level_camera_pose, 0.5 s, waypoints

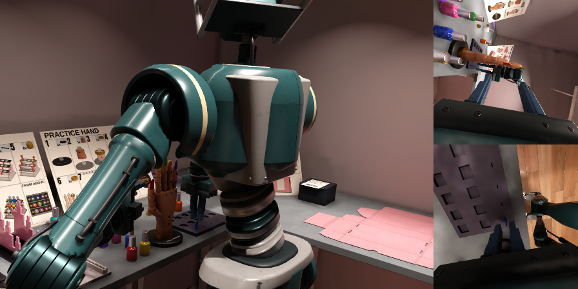R -28 468 1282, 0 100 0, 81 0 -59, 16. L -172 344 1045, 26 0 97, 0 -100 0, 56. Base. Camera 527, 1 18 98, 100 -7 0
R493617571500600500581500441016 L457586511526500597500400500056 B500500500

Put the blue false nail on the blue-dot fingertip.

R493620571500600500581500441012 L457586511526500597501400500056
